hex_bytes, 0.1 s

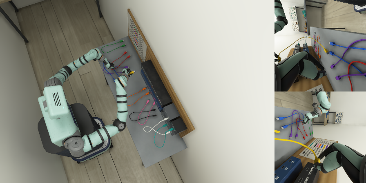R -17 1421 680, 65 70 29, -40 0 91, 2, tips 13 30 104, 13 51 105, 6 38 52. L -174 1625 848, 65 71 28, -41 0 91, 0, tips 12 -32 104, 13 -47 105, 5 -36 62. Base. Camera 2576, 2 94 35, 100 -2 0

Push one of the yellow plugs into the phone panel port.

8B57A886B800800800FFF800800800800800800800800800800800800800800800FFF800800800800800800800800800800800800
